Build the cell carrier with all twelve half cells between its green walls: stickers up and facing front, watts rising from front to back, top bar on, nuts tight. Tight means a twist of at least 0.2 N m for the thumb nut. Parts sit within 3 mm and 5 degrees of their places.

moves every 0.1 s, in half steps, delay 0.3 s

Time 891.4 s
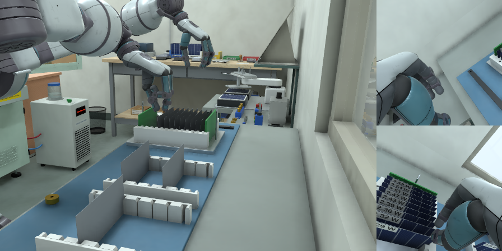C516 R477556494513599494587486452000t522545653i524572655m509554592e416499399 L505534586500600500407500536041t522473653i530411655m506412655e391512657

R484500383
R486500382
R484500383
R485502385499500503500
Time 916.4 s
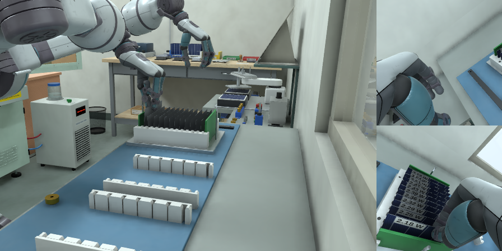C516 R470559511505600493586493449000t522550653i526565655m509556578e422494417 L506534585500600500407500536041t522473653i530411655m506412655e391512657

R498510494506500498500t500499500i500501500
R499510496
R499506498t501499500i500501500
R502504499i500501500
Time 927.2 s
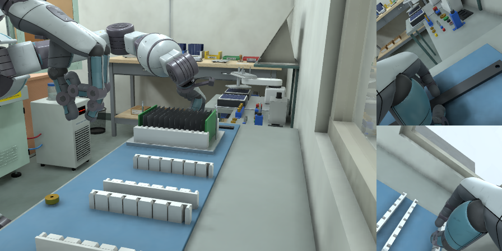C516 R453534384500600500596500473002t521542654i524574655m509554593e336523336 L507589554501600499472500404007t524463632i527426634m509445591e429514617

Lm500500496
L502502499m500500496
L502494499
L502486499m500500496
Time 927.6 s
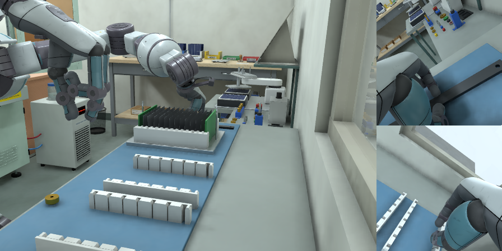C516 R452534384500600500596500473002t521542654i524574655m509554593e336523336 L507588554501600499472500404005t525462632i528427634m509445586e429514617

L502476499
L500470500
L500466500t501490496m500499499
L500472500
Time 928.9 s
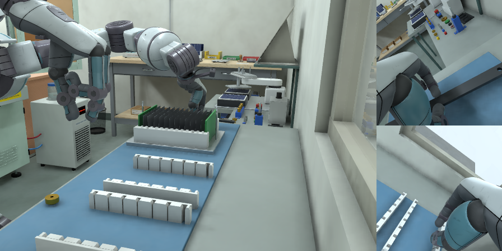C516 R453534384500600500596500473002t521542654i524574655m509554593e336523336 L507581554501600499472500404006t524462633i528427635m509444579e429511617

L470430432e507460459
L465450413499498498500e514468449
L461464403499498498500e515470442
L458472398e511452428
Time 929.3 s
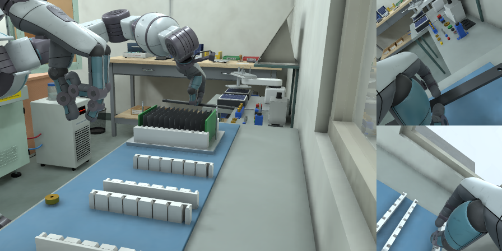C516 R453534384500600500596500473002t521542654i524574655m509554593e336523336 L505566550501600499473500404006t524462633i528427635m509444579e427500613

L456472399501498497500e509448423
L458474405501496497500e511464428
L461480414e511478437
L474492437
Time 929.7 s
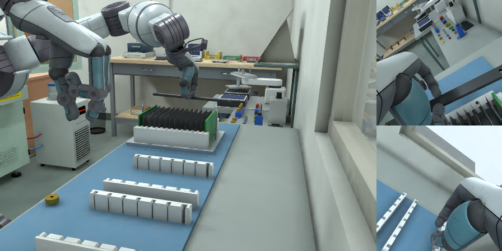C516 R453534384500600500596500473002t521542654i524574655m509554593e336523336 L499559534503600500474500404006t525462633i528427635m509444579e430492602

L485502463
L495506485
hold
L500500500
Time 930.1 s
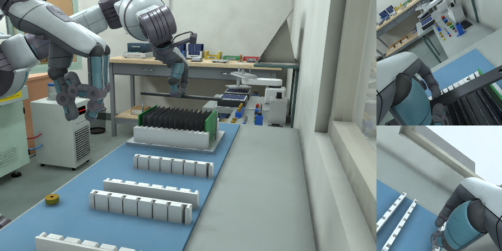C516 R453534384500600500596500473002t521542654i524574655m509554593e336523336 L490554515505600500475502403006t525462633i528428635m509444579e431486589

hold
hold
L500504500500498500500e500496494
L499510498502496499500e497486486
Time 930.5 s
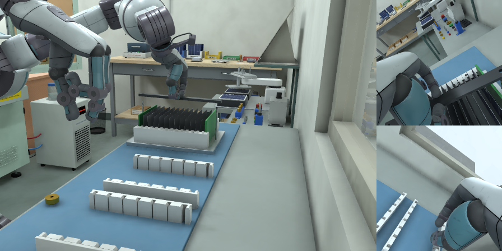C516 R453534384500600500596500473002t521542654i524574655m509554593e336523336 L489555513504600500476501403006t525462633i528428635m509444579e432487587

L499512498506496498500e495478479
L499510498506496498500e496482478
L499510498e499492485
L500510500e501500496
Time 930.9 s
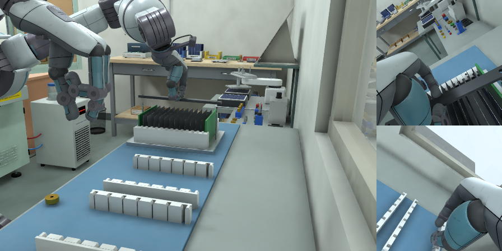C516 R453534384500600500596500473002t521542654i524574655m509554593e336523336 L489557513504600501477502403006t525462633i528428635m509444579e432486586

L501510502e500500500
L499510503e504506499
L500510500e504506499
L500512500
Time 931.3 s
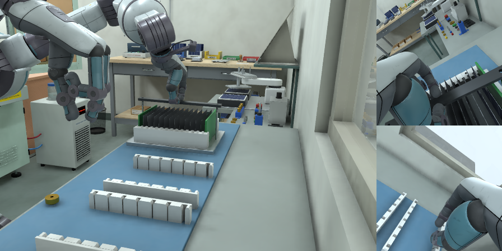C516 R453534384500600500596500473002t521542654i524574655m509554593e336523336 L489559512505600503479504402006t525462633i528428635m509444579e432484583

L500514500
L500514500
L500510500
hold
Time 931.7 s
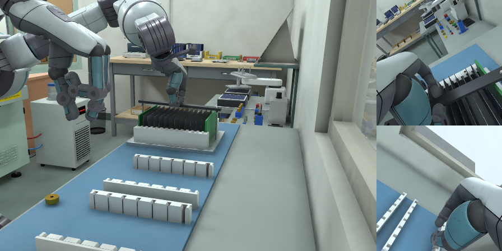C516 R453534384500600500596500473002t521542654i524574655m509554593e336523336 L489561513505600503479504402006t525462633i528428635m509444579e432485583

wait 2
L500504500t501494498i500506497
L500510500t499500500i500501500
L500514500t500501500i500499500
L500512500
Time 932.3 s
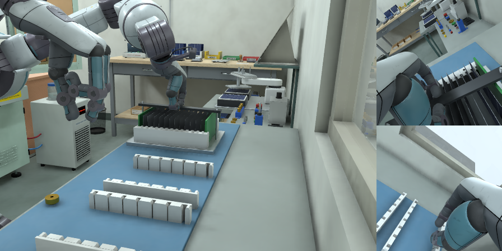C516 R453534384500600500596500473002t521542654i524574655m509554593e336523336 L489563513505600503479504402006t525462633i528428635m509444579e433486583

L500512500t500502500i500499499
L500508500i500499500
Lt500505500i500495500m500500501
Lt500508502i498489500m500501506
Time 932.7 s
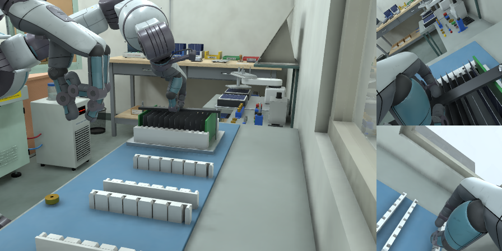C516 R453534384500600500596500473002t521542654i524574655m509554593e336523336 L489564513505600503479504402007t524463633i528426636m509444579e433487583

Lt500505501i498491500m500502509
Lt500500499i498496500m500502509
Lt500497499m500500507
Lt500497500m500499505
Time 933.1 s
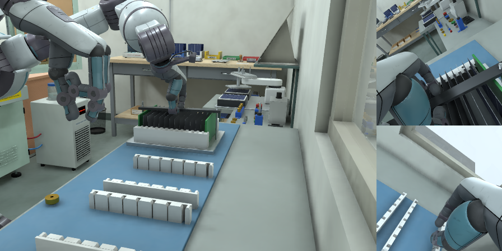C516 R453534384500600500596500473002t521542654i524574655m509554593e336523336 L489566513505600503479504402015t524468633i528420635m509445581e433487583

hold
Lt500498500i500504500
L500496500t500496500i500505500
L500494500i500505500
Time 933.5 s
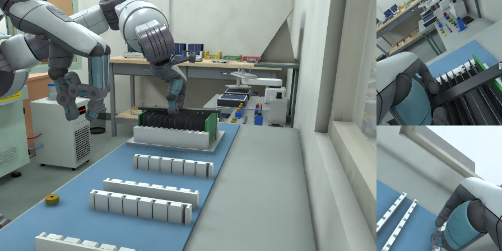C516 R453534384500600500596500473002t521542654i524574655m509554593e336523336 L489566513505600503479504402017t524468633i526416635m509446591e433487583

Lt500497500i501505500
Lt500498500i501505500
Lt500500499i501505500
Lt500503500i500505500
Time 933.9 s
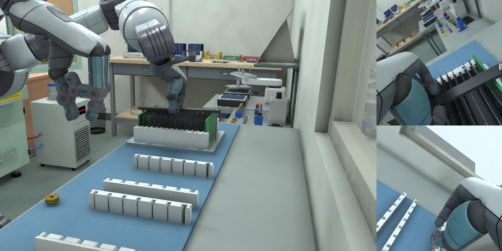C516 R453534384500600500596500473002t521542654i524574655m509554593e336523336 L489565513505600503479504402011t524464634i526421635m509446592e433487583

Lt500499499i500502499
L501502502t501493498i501505497m500500497
L501502504t501490497i502507496m500501496
L501504502t501493498i501505498m500500496
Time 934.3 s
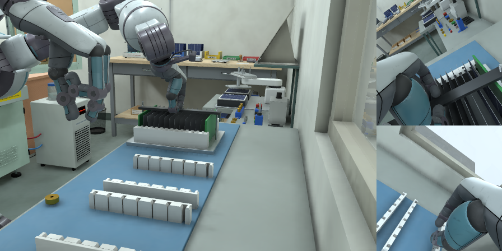C516 R453534384500600500596500473002t521542654i524574655m509554593e336523336 L489565513505600503479504402008t524464633i527426636m509446592e433487583

L499504496t501492497i501507497m500500496
L500504494t501491497i501508497m500500496
L503504497i501508496m500500496
L503506501
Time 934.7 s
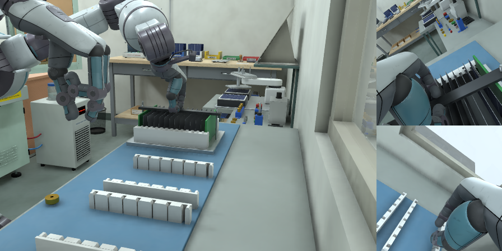C516 R453534384500600500596500473002t521542654i524574655m509554593e336523336 L489565513505600503479504402005t525463633i528428635m509446589e433487584

L497506503t501490496i502510495m500500497
hold
L500506500t501489496i502511495m500499497
hold
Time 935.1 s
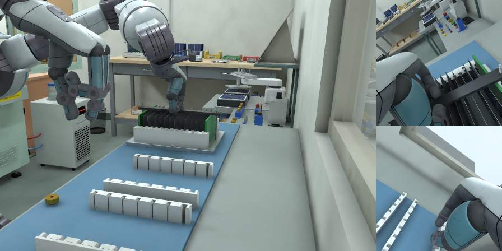C516 R453534384500600500596500473002t521542654i524574655m509554593e336523336 L489565512505600503479504402005t524462633i527428635m509446584e433487583

Lt501488495m500499498
hold
hold
Lt501494498i501506497
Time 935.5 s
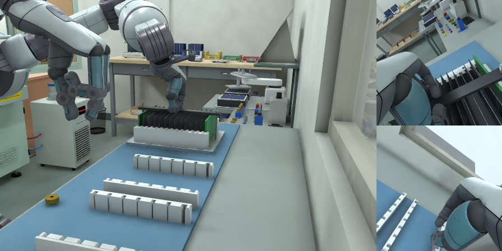C516 R453534384500600500596500473002t521542654i524574655m509554593e336523336 L489565512505600503479504402006t525462633i528428635m509445581e433487584

Lt500500501i500501500
Lt500501500i500499500
hold
Lt500502500i500498500
Lt500502500
Lt500506500i499494500m500500501
Lt500508501i498491500m500501506
Lt500504500m500500507
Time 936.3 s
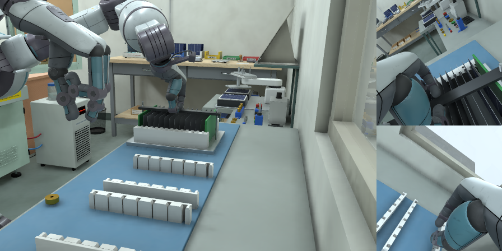C516 R453534384500600500596500473002t521542654i524574655m509554593e336523336 L489565512505600503479504402009t524464633i527426635m509444580e433487584

Lt500499500m500500507
Lt500496500m500500507
Lm500501506
hold
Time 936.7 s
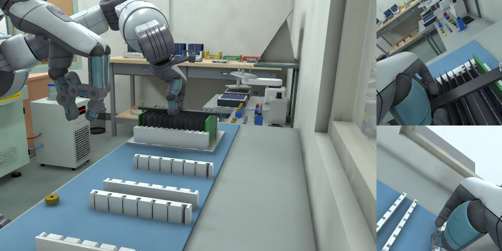C516 R453534384500600500596500473002t521542654i524574655m509554593e336523336 L489565513505600503479504402019t524471633i526417635m509445586e433487584

hold
Rt500499500i500503501m500500501
Rt500488502i500517503m499501514
Rt499468502i502536502m498518541
Rt500457500i504544499m499545555
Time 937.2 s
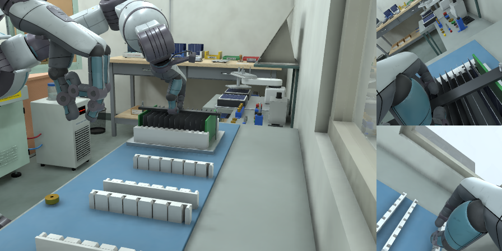C516 R453534384500600500596500473002t521542654i524574655m509554593e336523336 L489565513505600503479504402016t524467634i526417635m509446592e433487584

Rt501459497i508533497m501570542
Rt501474496i508520496m502548519
Rm502528501
Rm501513499
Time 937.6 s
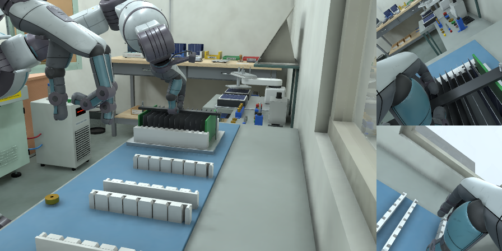C516 R453534384500600500596500473058t521513656i526609658m507572637e336523336 L489565513505600503479504402016t524467634i526417635m509446593e433487584

hold
R495508504500496500500t500504501i500496501m500493500 L501492502i500499500
R487520511500492500500t500508501i500492501m500488500 L502478506e494486500
R474542522500484500500t500510501i500490500m500488500 L504466518500508500500e485478518
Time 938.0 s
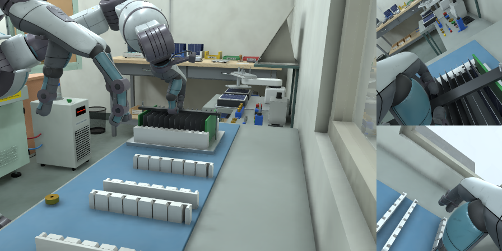C516 R453534384500600500596500473118t522487652i533629654m509624654e336523336 L489565513505600503479504402016t524467634i526417635m509446593e433487583

R458564532500476500500t500510500i500490499m500491500 L507462538500520500500e476474545
R447582542500470500500t499510500i500491500m500491500 L511464562501540502500
R443590548500468500500t499511500i500490500m500490500 L517464583501558502500
R441594550501466502500t500511500i500490500m500490500 L522464598499568503500e439498640
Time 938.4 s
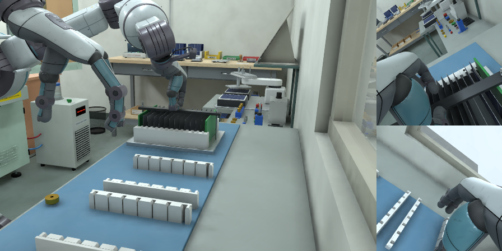C516 R450538386500600500598500478104t522495653i533620655m509618654e333524335 L490562514505600503477504403016t524467634i526416635m509446593e432485585

R441596549503466501500t500511500i500489500m500489500 L523462606499572503500e426506651
R444592545503464501500t500510500i500490500m500489500 L524462608499574503500
R447588542503464501500t500510500i500489500m500489500 L522462609499574503500e425562654
R457576534503472501500t500509500i500489500m500489500 L524462608498574501500e430600650
